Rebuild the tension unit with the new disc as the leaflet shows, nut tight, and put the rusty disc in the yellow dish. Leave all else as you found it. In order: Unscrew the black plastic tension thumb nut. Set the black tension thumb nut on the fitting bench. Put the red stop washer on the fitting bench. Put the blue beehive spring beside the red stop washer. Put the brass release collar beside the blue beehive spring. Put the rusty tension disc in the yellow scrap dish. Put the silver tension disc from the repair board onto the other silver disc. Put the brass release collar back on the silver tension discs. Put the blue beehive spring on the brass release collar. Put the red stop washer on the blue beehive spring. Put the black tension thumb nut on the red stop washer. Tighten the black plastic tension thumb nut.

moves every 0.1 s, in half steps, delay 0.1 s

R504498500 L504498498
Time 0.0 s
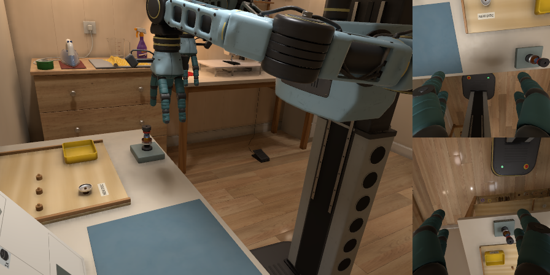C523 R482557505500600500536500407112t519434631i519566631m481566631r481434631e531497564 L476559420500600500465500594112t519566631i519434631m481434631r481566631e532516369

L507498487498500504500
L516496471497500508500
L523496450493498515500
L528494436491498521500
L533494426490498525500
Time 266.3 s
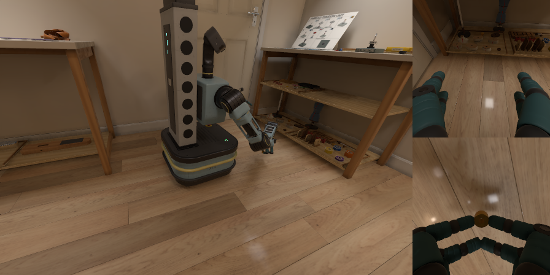C529 R616671512500600500495500600015t519485608i519516609m481506608r481493608e575610448 L585606602574557537545500411112t519566631i519434631m481434631r481566631e481565622

R500470500e500468502 L500470498e500470500
R500462500e500460502 L500462498e500462500
R500452500e500452502 L500454498e500454500
R500444500e500446500 L500444500e500446500
R500436500e500442500 L498436500e500440500
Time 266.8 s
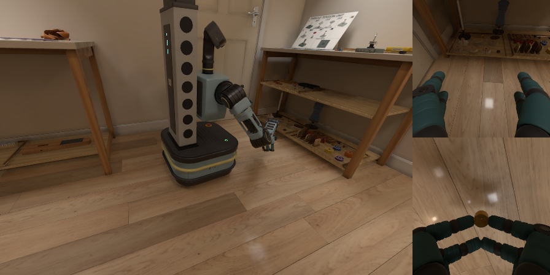C529 R616664512500600500495500600015t519484609i519516608m481506608r481493608e575604448 L585599602574557537545500411112t519566631i519434631m481434631r481566631e481560622

R500430500e502440498 L498428500e500438500
R500430500e502440500 L498430500e500438500
R500436500e500442500 L500434500e500440500
R500438498e500442500 L500438500e502442500
R500440498e500442500 L500440498e502442500
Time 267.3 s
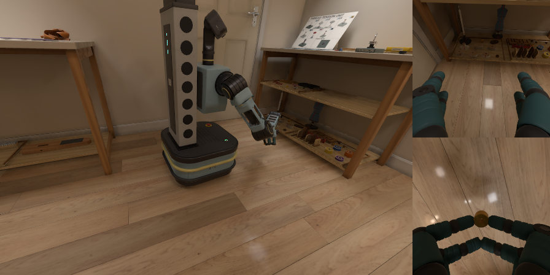C529 R616651512500600500495500600015t519484609i519516608m481506608r481493608e576593448 L585586602574557537545500410112t519566631i519434631m481434631r481566631e481548622

R500440498e500442500 L500438498e502442500
R500442500e500442502 L500442498e502444500
R500442500e500442502 L500440500e500444500
R500442500e500442502 L500444500e500444500
R500440500e500442500 L500440500e500442500
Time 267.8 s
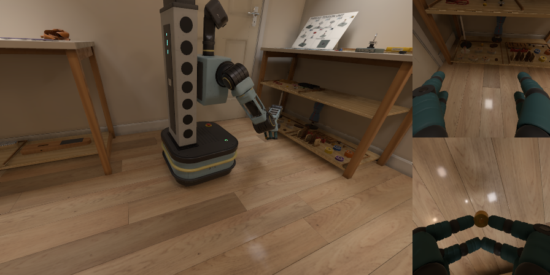C529 R616640512500600500495500600015t519484609i519516608m481506608r481493608e576582447 L585575602574557537545500410112t519566631i519434631m481434631r481566631e481537622

R498442500e500442500 L498440500e500442500
R498442500e500442500 L498440498e500442500
R500444500e500442500 L498442498e500444500
R500444498e500442502 L500444498e502444500
R500440498e500442500 L500440500e502442500
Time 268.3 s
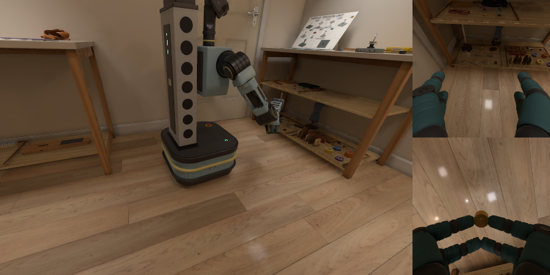C529 R616629512500600500495500600015t519484609i519516608m481506608r481493608e576571447 L585564602574557537545500411112t519566631i519434631m481434631r481566631e480526622

R500440498t500502499i500498499e500442500 L500440500e502442500
R500440500e500442502 L500440500e502442500
R500442500e500442502 L500442498e502442500
R500442500e500442502 L500442498e502444500
R500442500e500442502 L500442498e502444500
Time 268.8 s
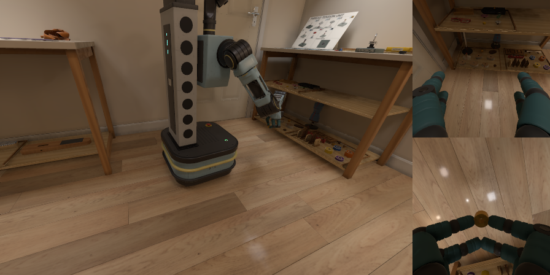C529 R616618512500600500495500600015t519484609i519516608m481506608r481493608e576559447 L585553602574557537545500411112t519566631i519434631m481434631r481566631e481514622

R500440500e500442500 L498440498e500442500
R498440500e500442500 L498440500e500442500
R498442498e500442500 L498442500e500442500
R498440498e500442500 L500440500e502442500
R500442498e500442502 L500442498e502444500
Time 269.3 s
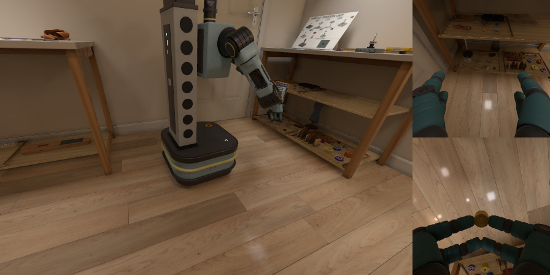C529 R616607512500600500495500600015t519485609i519516608m481506608r481493608e576548447 L585542602574557537545500411112t519566631i519434631m481434631r481566631e480503622

R500440500e500442502 L500440498e502444500
R500442500e500442502 L500440498e502444500
R500440500e500442502 L500440498e502442500
R500442498e500442502 L500442498e502442500
R500442498e500442502 L498442498e500442500
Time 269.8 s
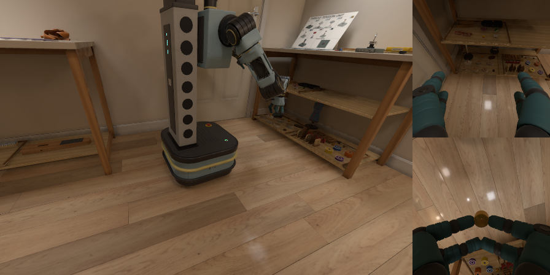C529 R616596512500600500495500600015t519485609i519516608m481506608r481493608e576537447 L585531602574557537545500411112t519566631i519434631m481434631r481566631e481492622

R500442498e500442502 L498442500e500442500
R500442500e500442502 L498442500e500442500
R500440500e500442502 L500440500e502442500
R498440500e500442502 L500440498e502444500
R498440500e500442502 L500440498e502444500
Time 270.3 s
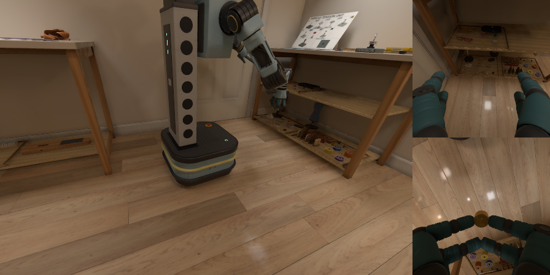C529 R616585512500600500495500600015t519485609i519516608m481506608r481493608e575526447 L585520602574557537545500411112t519566631i519434631m481434631r481566631e481481622

R498442498e500442502 L498442498e502444500
R500446498e500442502 L498446498e502444500
R500452498e498442502 L500450498e502446500
R500460498e499448504 L500458498e502452500
R500468500 L500468498
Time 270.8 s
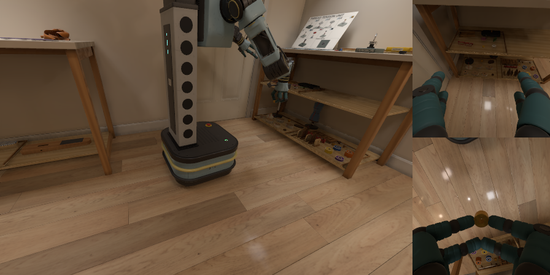C529 R616574512500600500495500600015t519485609i519516608m481506608r481493608e575515447 L585509602574557537545500411112t519566631i519434631m481434631r481566631e481470622

R498476500e500474502 L498478498e502476500
hold
Rt500502498i500499500
hold
hold
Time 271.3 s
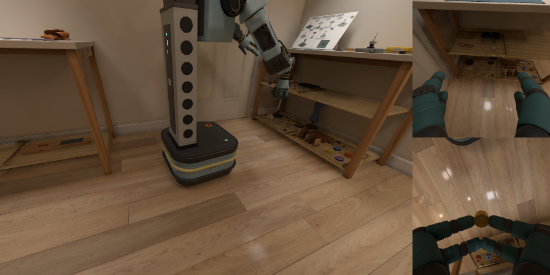C529 R616571512500600500495500600015t519485608i519516609m481506608r481493608e575510448 L585506602574557537545500411112t519566631i519434631m481434631r481566631e481465622

L500496498
R500492498e500492502 L500490498e502492500
R500480498e500482502 L500480498e502482500
R500466498e500468502 L500466500e502468500
R500452500t500501500i500497498e502454502 L500452500e500454500
